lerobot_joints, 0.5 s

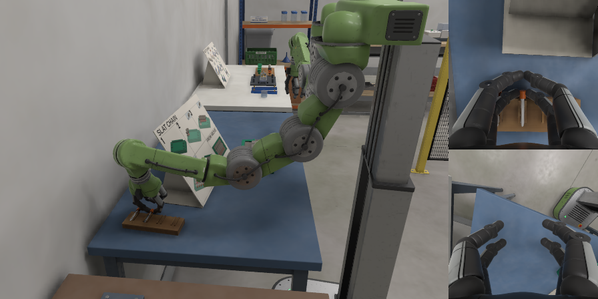R joints 76 14 75 25 117 152 -79, 206 -686 164, 0 0 -100, -51 86 0, 64, tips 18 -40 147, 18 40 147, -18 40 147, -18 -40 147. L joints 13 26 22 57 149 141 120, 595 221 33, 1 -39 -92, -100 -1 0, 0, tips 18 7 146, 18 -6 146, -18 -13 146, -18 11 147. Torso joints 729. Base. Camera 149 1077 672, 22 -88 -43, -97 -23 -2
{"right_j1.pos": 75.9, "right_j2.pos": 14.1, "right_j3.pos": 74.9, "right_j4.pos": 25.1, "right_j5.pos": 117.1, "right_j6.pos": 151.8, "right_j7.pos": -79.5, "right_grip.pos": 51, "right_thumb_x.pos": 18.4, "right_thumb_y.pos": -39.7, "right_thumb_z.pos": 146.6, "right_index_x.pos": 18.4, "right_index_y.pos": 40.0, "right_index_z.pos": 146.8, "right_middle_x.pos": -18.4, "right_middle_y.pos": 39.7, "right_middle_z.pos": 146.9, "right_ring_x.pos": -18.4, "right_ring_y.pos": -39.7, "right_ring_z.pos": 146.6, "left_j1.pos": 13.5, "left_j2.pos": 26.0, "left_j3.pos": 22.2, "left_j4.pos": 57.5, "left_j5.pos": 149.5, "left_j6.pos": 140.5, "left_j7.pos": 119.9, "left_grip.pos": 0, "left_thumb_x.pos": 18.1, "left_thumb_y.pos": 6.7, "left_thumb_z.pos": 146.1, "left_index_x.pos": 18.4, "left_index_y.pos": -6.3, "left_index_z.pos": 145.9, "left_middle_x.pos": -18.4, "left_middle_y.pos": -12.7, "left_middle_z.pos": 146.4, "left_ring_x.pos": -18.4, "left_ring_y.pos": 11.3, "left_ring_z.pos": 146.8, "t1.pos": 728.7, "forward.pos": 0.0, "left.pos": 0.0, "turn_left.pos": 0.0}

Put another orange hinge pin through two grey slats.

{"right_j1.pos": 75.9, "right_j2.pos": 14.1, "right_j3.pos": 74.9, "right_j4.pos": 25.1, "right_j5.pos": 117.1, "right_j6.pos": 151.8, "right_j7.pos": -79.5, "right_grip.pos": 51, "right_thumb_x.pos": 18.4, "right_thumb_y.pos": -39.5, "right_thumb_z.pos": 146.6, "right_index_x.pos": 18.4, "right_index_y.pos": 40.3, "right_index_z.pos": 146.8, "right_middle_x.pos": -18.4, "right_middle_y.pos": 39.6, "right_middle_z.pos": 146.8, "right_ring_x.pos": -18.4, "right_ring_y.pos": -40.0, "right_ring_z.pos": 146.6, "left_j1.pos": 13.5, "left_j2.pos": 25.9, "left_j3.pos": 22.8, "left_j4.pos": 57.4, "left_j5.pos": 148.8, "left_j6.pos": 141.6, "left_j7.pos": 119.4, "left_grip.pos": 0, "left_thumb_x.pos": 18.1, "left_thumb_y.pos": 4.8, "left_thumb_z.pos": 144.8, "left_index_x.pos": 18.4, "left_index_y.pos": -3.3, "left_index_z.pos": 144.9, "left_middle_x.pos": -18.4, "left_middle_y.pos": -6.7, "left_middle_z.pos": 144.4, "left_ring_x.pos": -18.4, "left_ring_y.pos": 5.3, "left_ring_z.pos": 144.8, "t1.pos": 728.7, "forward.pos": 0.1, "left.pos": 0.1, "turn_left.pos": 0.0}
